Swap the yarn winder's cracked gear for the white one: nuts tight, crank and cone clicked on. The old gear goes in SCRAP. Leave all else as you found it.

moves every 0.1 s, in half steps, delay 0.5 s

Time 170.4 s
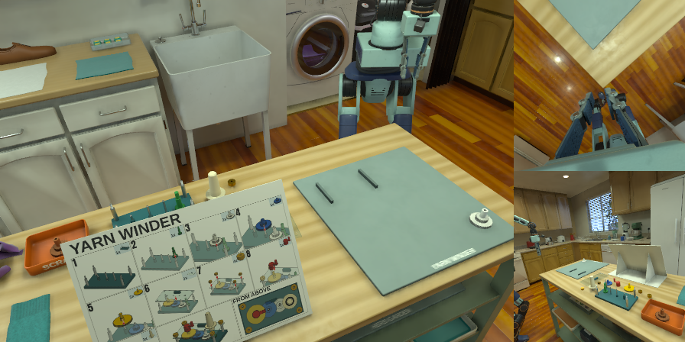C538 R616630539501600499401501512027e622522618

B501541442
B501540444
B502540444
B502539445
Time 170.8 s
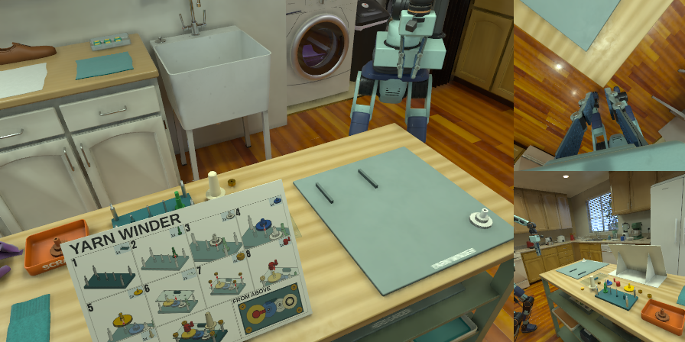C538 R614630540501600499404501529027e633522617

B502539444
B502538446
B502538446
B501537447
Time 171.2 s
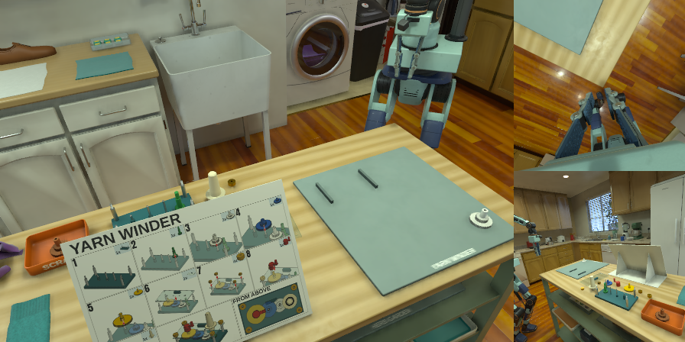C538 R612630541500600499411501545027e644522613

B501536449
B501534452
B501534452
B501532454
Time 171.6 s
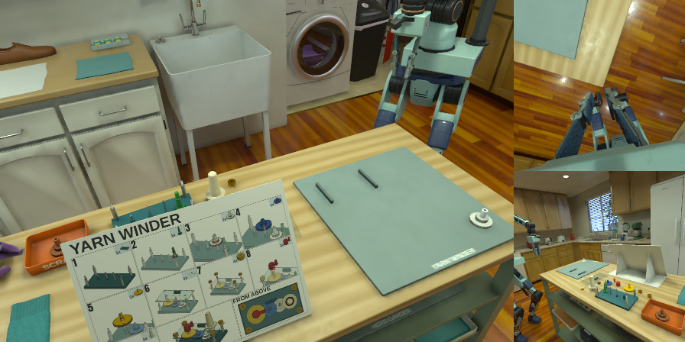C538 R610630542500600499419501559027e654522608

B501531455
B501530458
B501528460
B501526463
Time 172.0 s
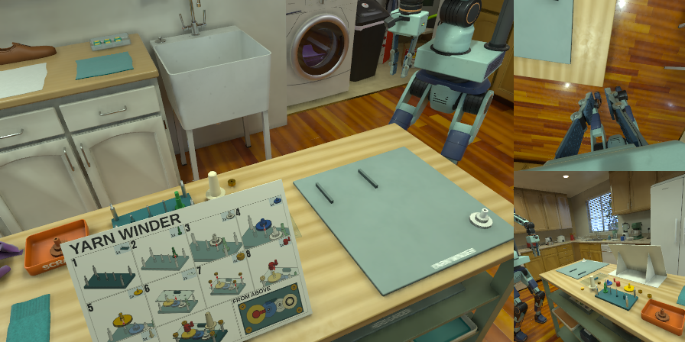C538 R608630544500600499430501571027e663522602

B501525465
B500523468
B500521471
B500519474
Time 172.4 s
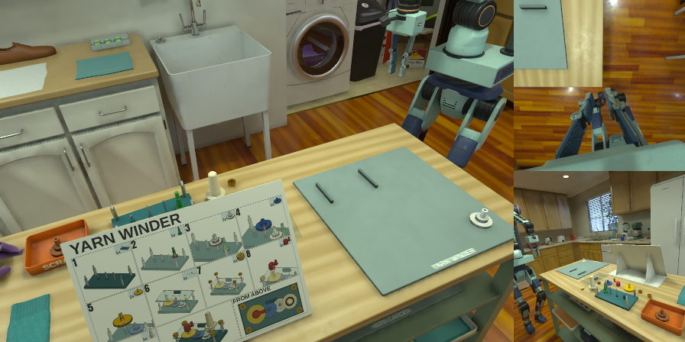C538 R607630545500600499440501580027e669522596

B501516477
B501514479
B500512482
B500510486
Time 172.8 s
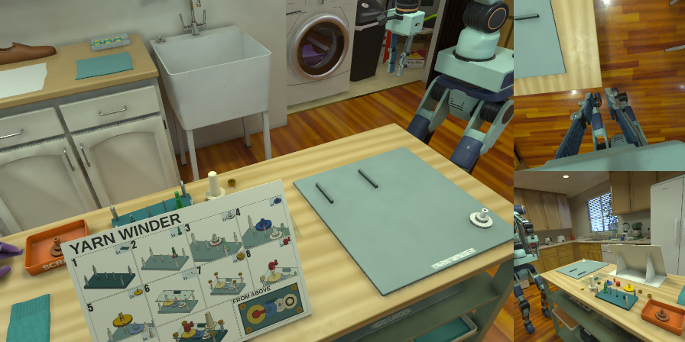C538 R607630546500600499449501586027e673522590

B500508489
B500506492
B500504495
hold
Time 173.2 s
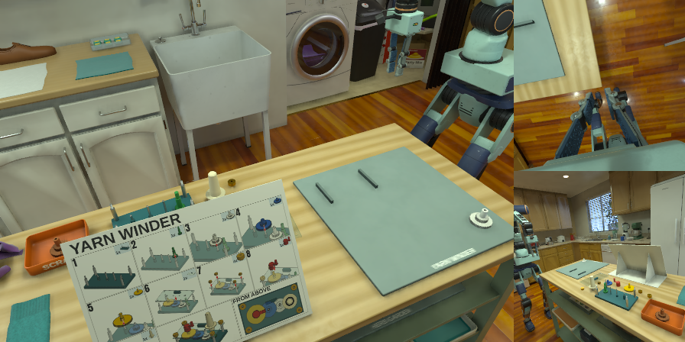C538 R606630547500600499455501589027e676522586

B501504500
B502512500
B504520500
B505526500
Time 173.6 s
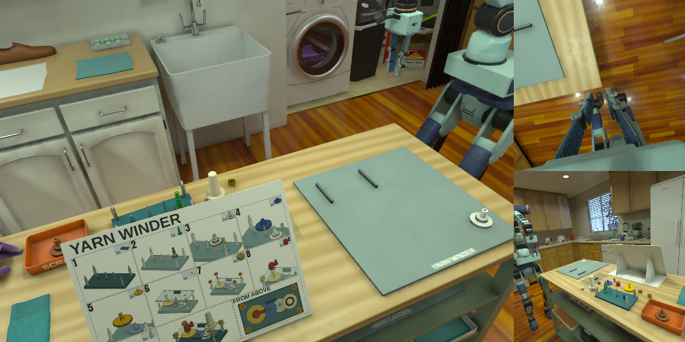C538 R606630548500600499459501591027e677522584

B506530500
B506531500
B506530500
B506528500
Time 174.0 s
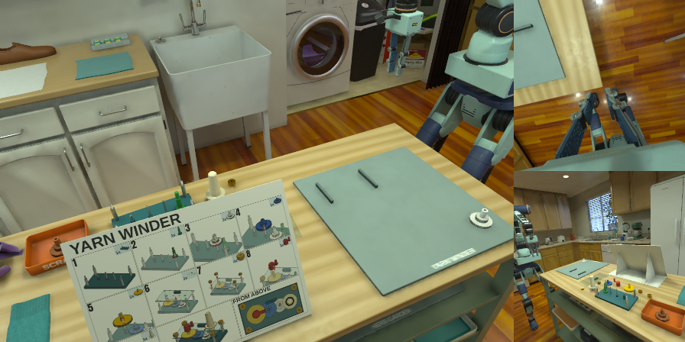C538 R607630546500600499459501591027e678522581

B505522500
B503516500
B501508499
hold
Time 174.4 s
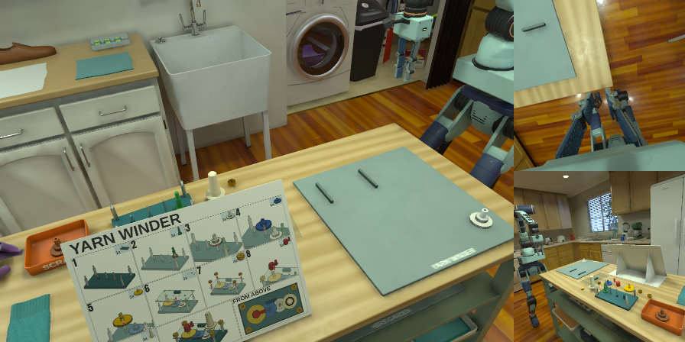C538 R610630533500600499459501591027e681522569

hold
hold
hold
hold
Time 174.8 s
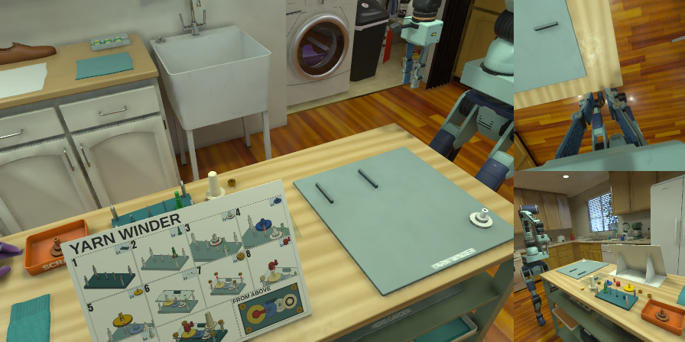C538 R612630523500600499459500591027e683522559

R501500496500500500507
R504506478500498500500
R510512455500496500500
R516518427500494500500
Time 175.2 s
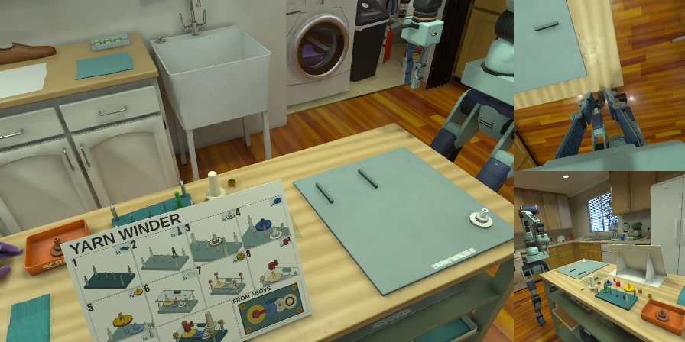C538 R612630523500600499459501591027e683522559

R522522408500492500500
R525526399500490500500
R523528396500490500500
R522526400500490500500
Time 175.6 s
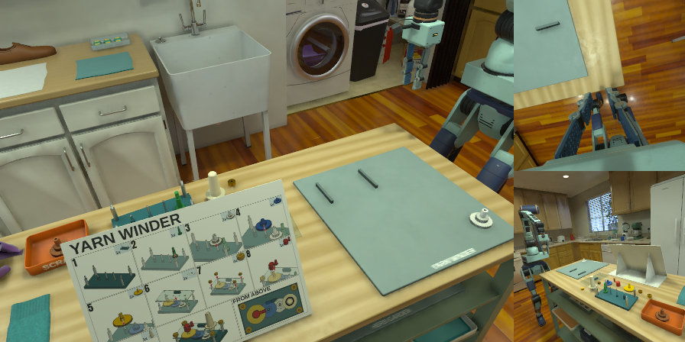C538 R612631521500600499459501591034e683522558

R524524401498490501500
R525524399498492501500
R522526400498492499500
R522528400500490500500
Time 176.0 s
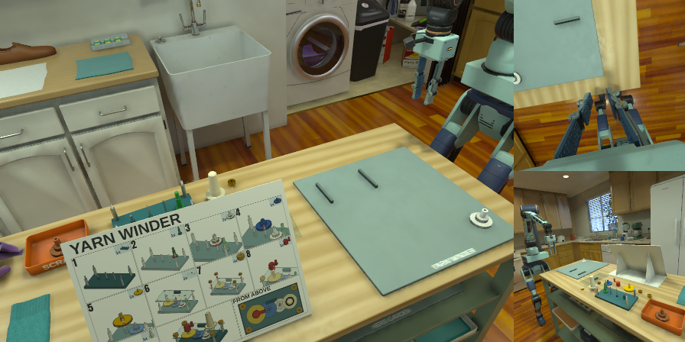C538 R617635503500600500453500588034e677525552

R521526402499490502500
R521524402498490501500
R519524403498492499500
R519526403498492499500
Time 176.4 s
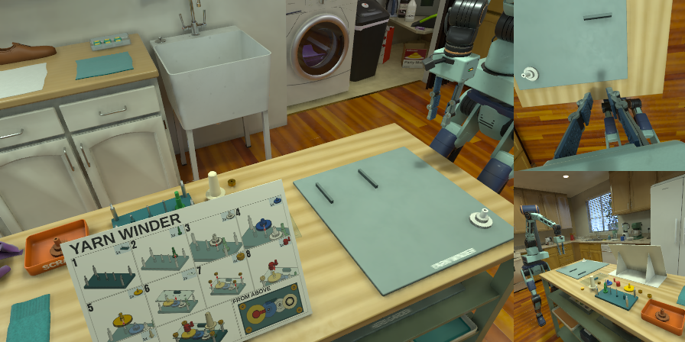C538 R622641480500600500447500585034e671530541

R520530399498490501500
R524532401498490501500
R526534401498490501500
R522538406498492501500
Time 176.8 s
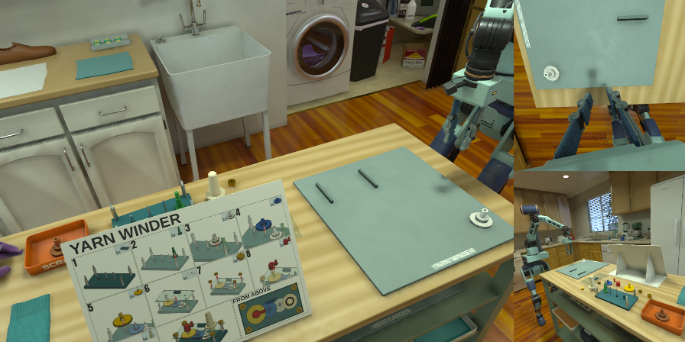C538 R626647458500600500441500581034e666539527

R518542420498492501500
R511540449
R506534475498496499500
R500520492
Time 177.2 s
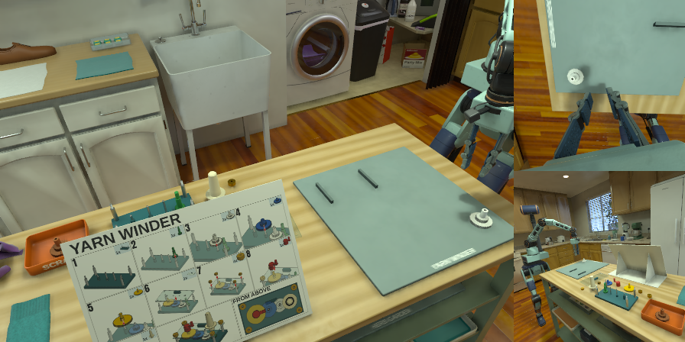C538 R631653437500600500436500577034e664552512

R500510500
R499504502
hold
R500500500
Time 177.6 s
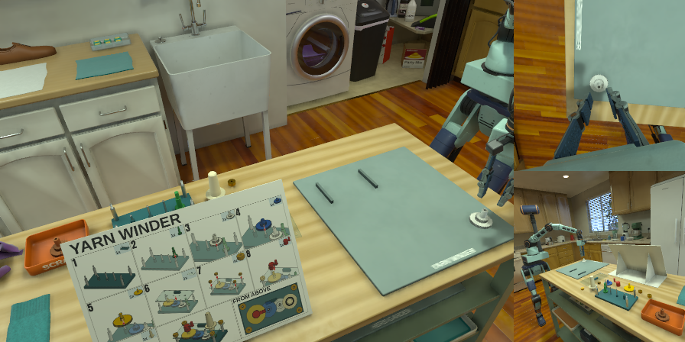C538 R635662420500600500432500573034e665566499

hold
R500502500
R493510502
R486520504
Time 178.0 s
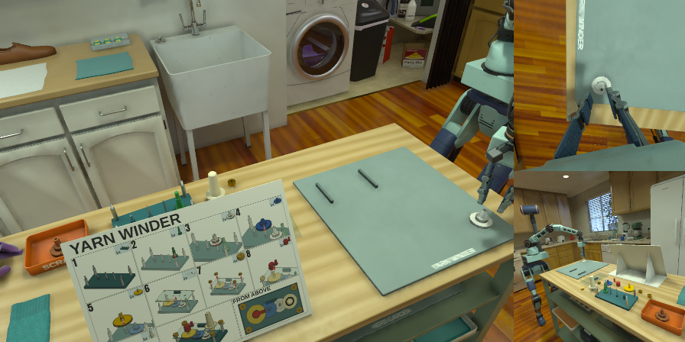C538 R635665419500600499431501572034e665568498

R489530503
R496534501
R498528499
R500518500
hold
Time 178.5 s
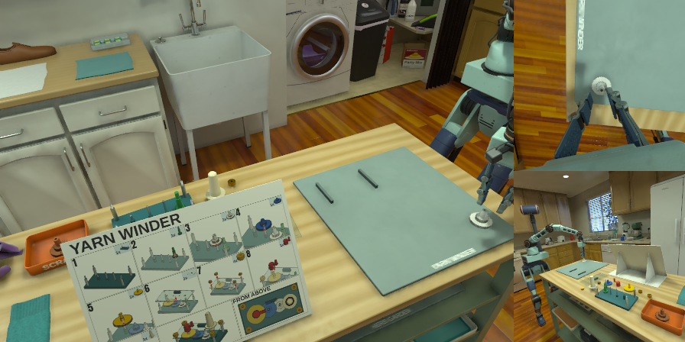C538 R635666420500600499431501572034e665569498

R500502500
hold
R500500500500500500474
hold
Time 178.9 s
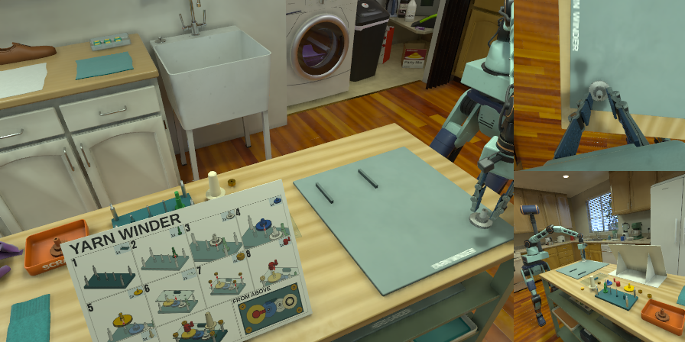C538 R633672420501600499431501572034e663572497

hold
hold
hold
hold
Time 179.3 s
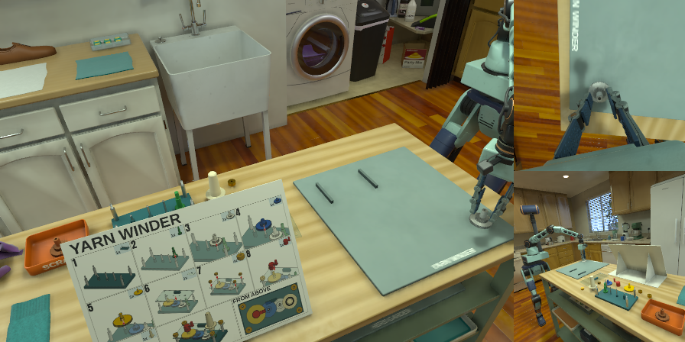C538 R633673420500600499431501572034e663572497

hold
hold
R500492500
R500480500
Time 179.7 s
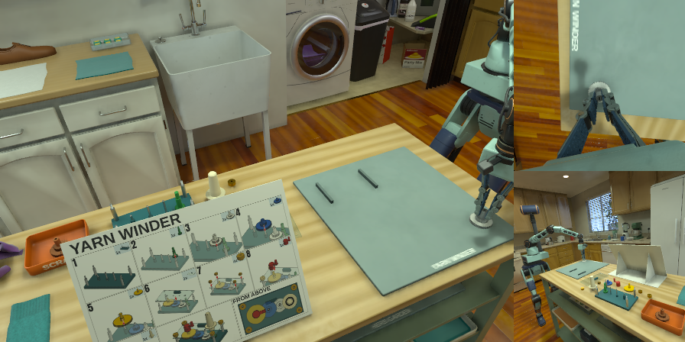C538 R633673420500600499431501572013e663572497

R500472500
R500472500
R500480500
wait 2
R500500500
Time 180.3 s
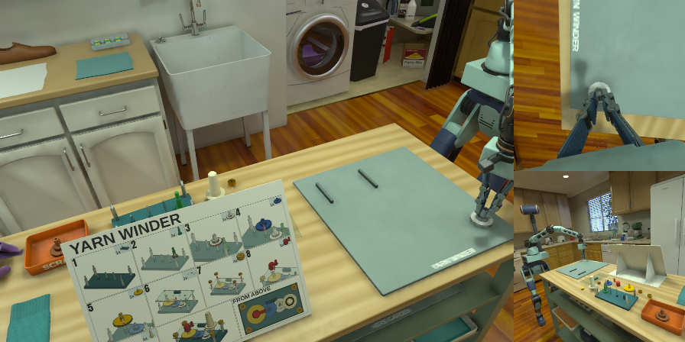C538 R633671420500600499431501572012e663571497

hold
R497496510
R491488529500504500500
R482476553500506500500e485452542
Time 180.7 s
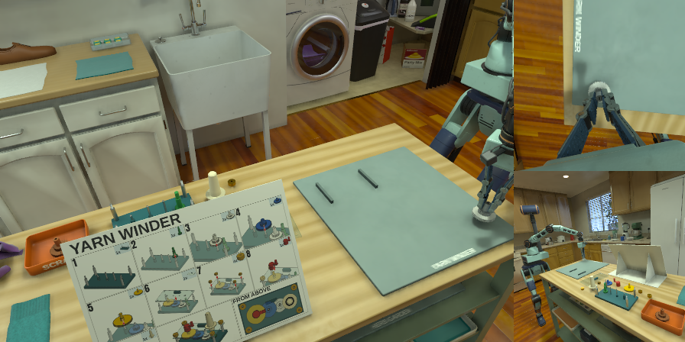C538 R633667420500600499431501572012e664570498

R475464576500508500500e484436558
R469458589500508500500e488432565
R468456593501508498500e492436567
R466460592502510499500e495444563
R466460592502510499500
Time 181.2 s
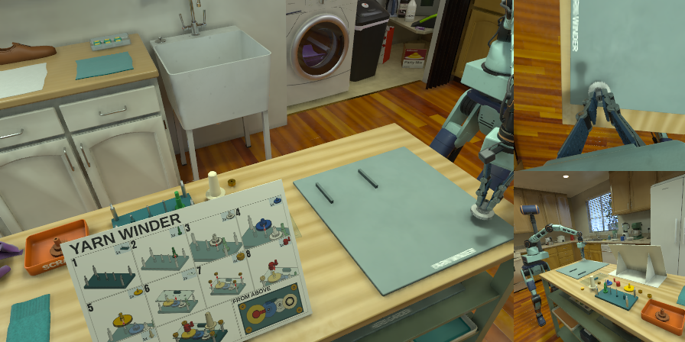C538 R632666423500600499432501573012e664567500

R466460592502510499500
R466460590502508501500
R467460588502508501500
R466460590502510499500
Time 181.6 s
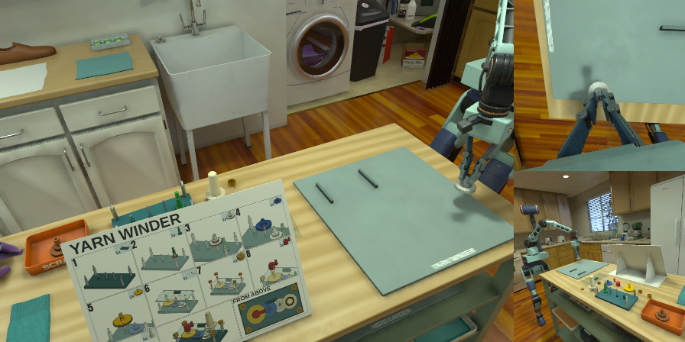C538 R626658441500600498436501577012e661552514

R467460588501510498500
R467460588501510498500
R466460590502508501500
R465464594502508501500
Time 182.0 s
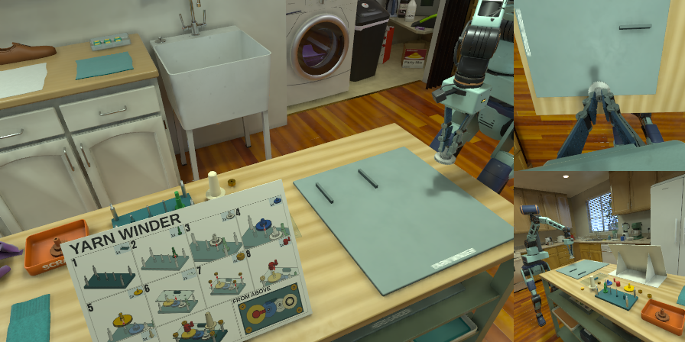C538 R619649461500600499442501581012e662541528

R466466592502510499500
R464464590501510498500
R468468586500508500500
R469478587502508501500
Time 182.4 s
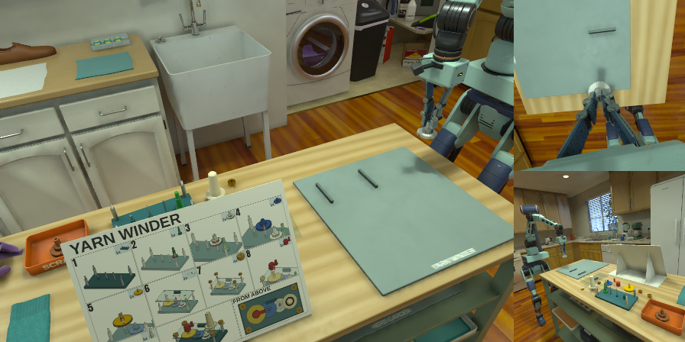C538 R611640480500600498448501585012e666533540

R477492568502508501500
R485506543
R491510522
hold
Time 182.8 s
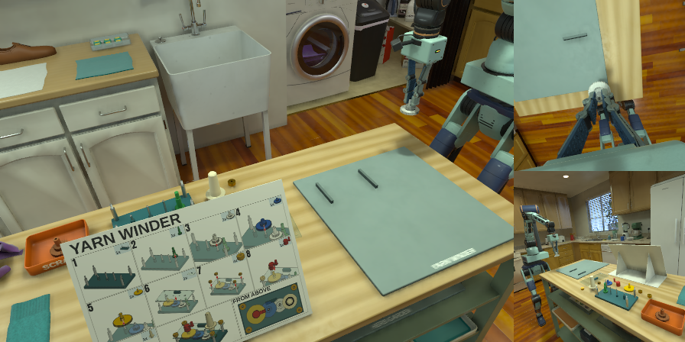C538 R604632500500600499454501589012e669529550

R500502500500502500500
R500500500
hold
hold
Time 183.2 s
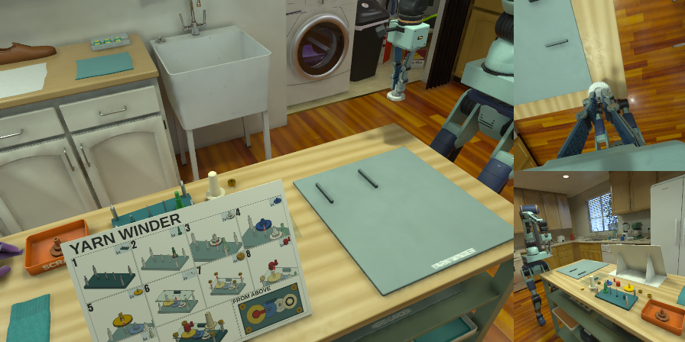C538 R599630516500600499459501591012e671527555

B500499500
B500496500
B500489499
B500481498
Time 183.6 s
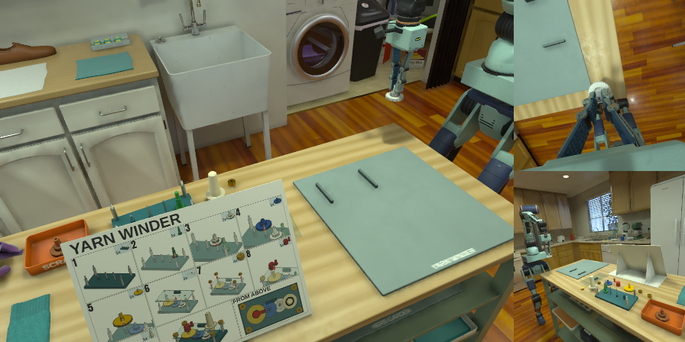C538 R598631516500600499459501591012e671527555

B500475498
B500471498
B500468498
B499469498
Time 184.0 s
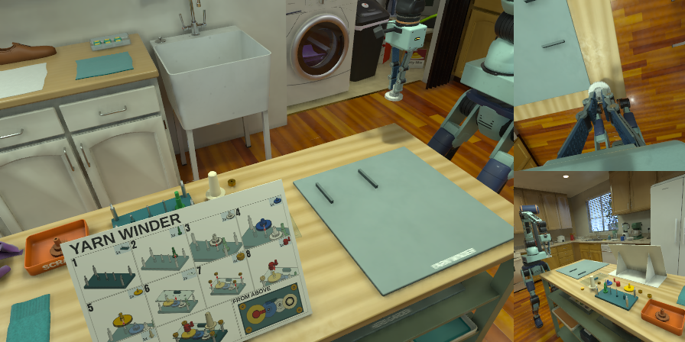C538 R598631517500600499459501591012e670527556

B499471498
B500475498
B500480498
B500488499
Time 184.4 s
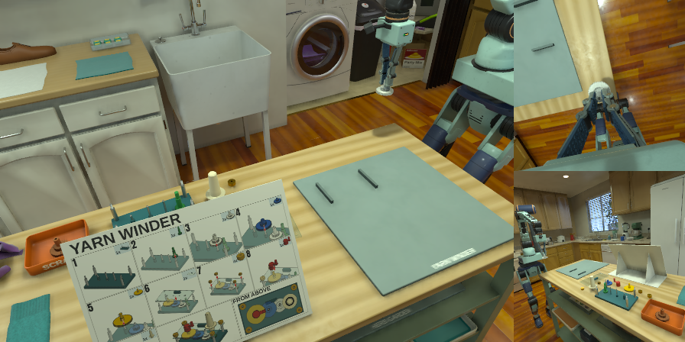C538 R593631529500600499460501592012e666527565

hold
B500499501
B500497504
B500494508
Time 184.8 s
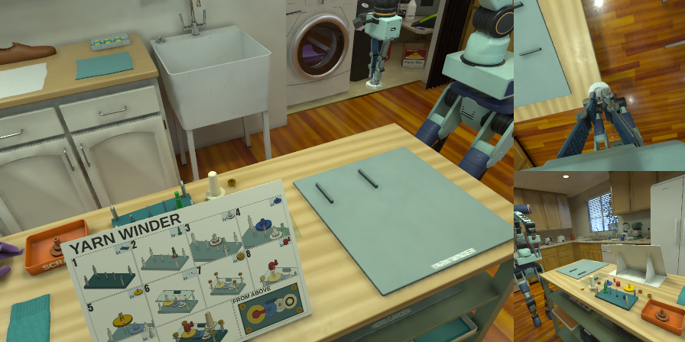C538 R588631541500600499460501592012e661527578

B500492511
B500490514
B500488517
B500486520
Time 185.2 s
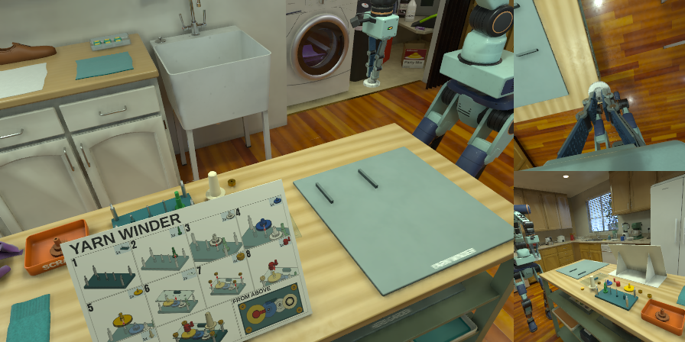C538 R587631542500600499460501592012e660527581

B501483523
B501481526
B501480529
B500478532
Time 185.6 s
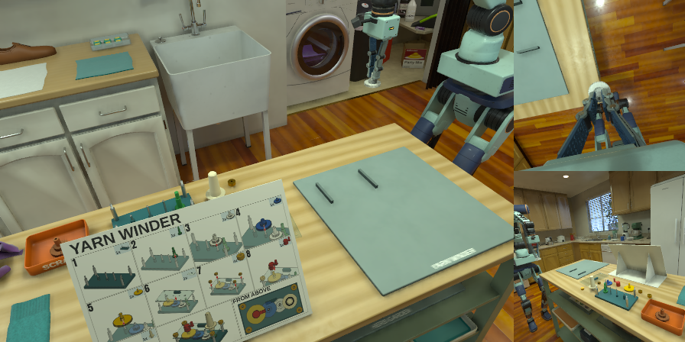C538 R588631542500600499457501590012e659527582

B500476535
B501474536
B501473538
B501470542
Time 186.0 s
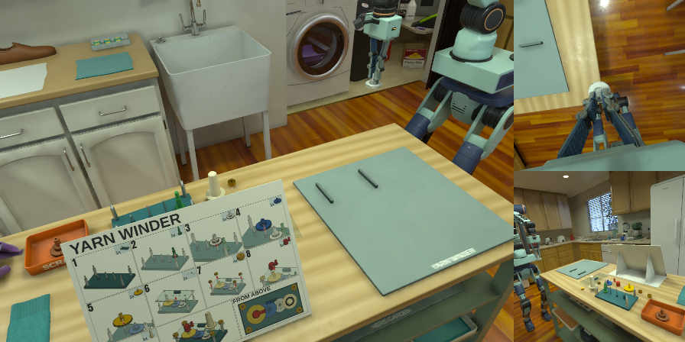C538 R588631540500600499451501587012e657527585

B501469544
B502469545
B502467547
B502465549
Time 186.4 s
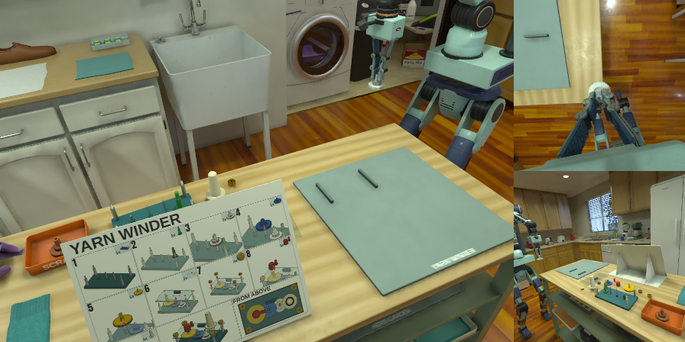C538 R590631537500600499442501581012e653527589

B501464551
B501463552
B502463553
B502461556
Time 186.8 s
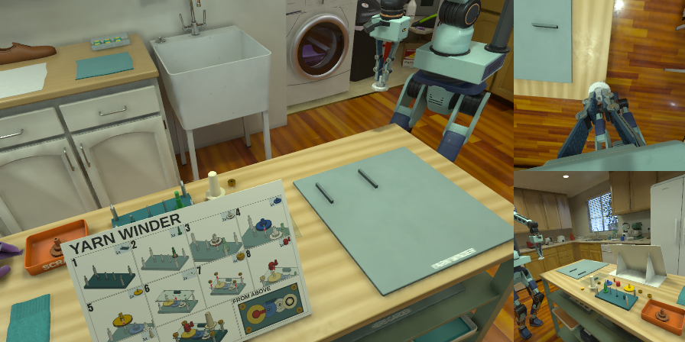C538 R592631534500600499431501572012e648527594

B502461556
B502461555
B502460556
B502460558
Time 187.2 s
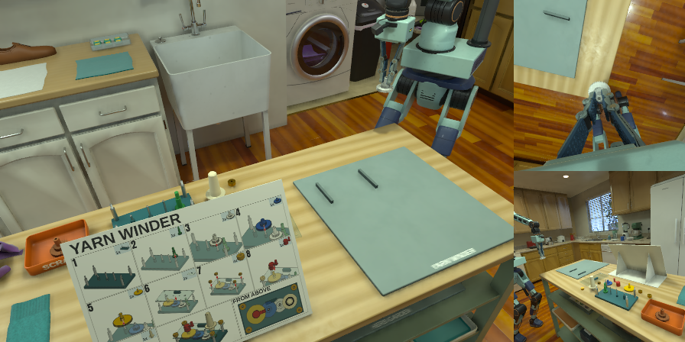C538 R596631531500600499421501561012e642527599

B502460558
B502460557
B502459557
B502460556
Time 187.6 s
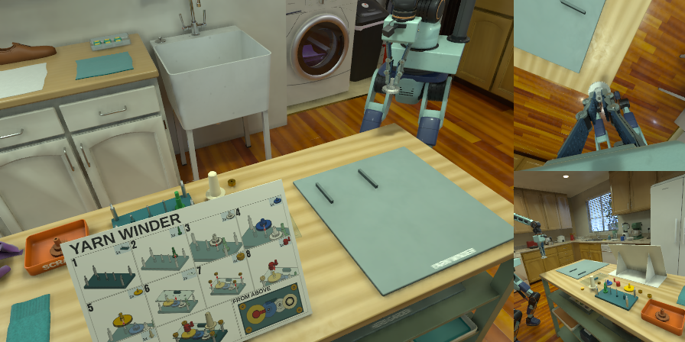C538 R600631529500600499412501547012e634527603

B502460557
B502462555
B502462554
B502463553
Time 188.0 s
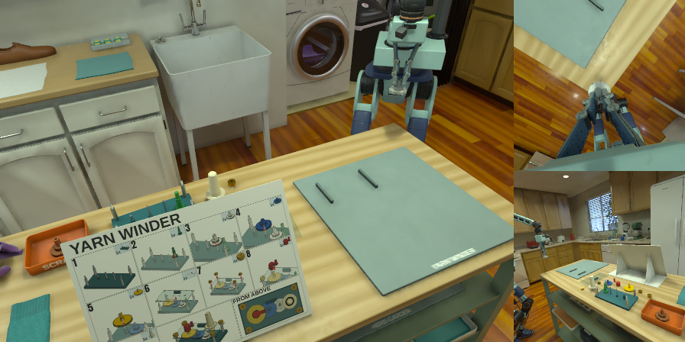C538 R605631527500600499405501530012e625527606

B502463552
B502464551
B502465550
B501467547
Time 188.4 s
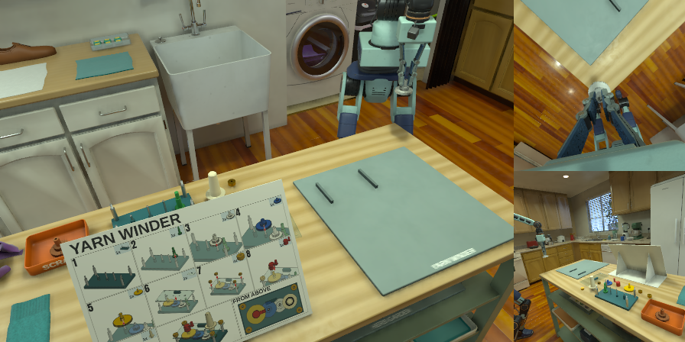C538 R609631526501600499401501514012e616527607

B501467547
B501469544
B501471541
B501472540
